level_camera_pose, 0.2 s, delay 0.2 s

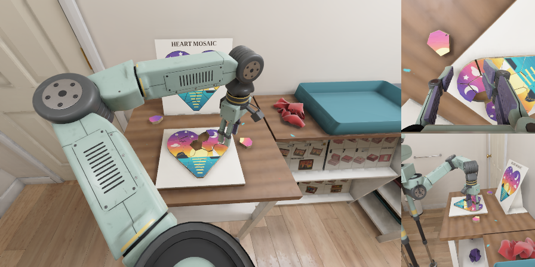R 102 401 382, -1 100 0, -66 -1 -75, 53. Base. Head -5 46. Camera 1317, 0 72 70, 100 0 0
R526600346499600500434499425053 B500500500 E500500

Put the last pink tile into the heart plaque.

R544605349499600500433500426054 E499500
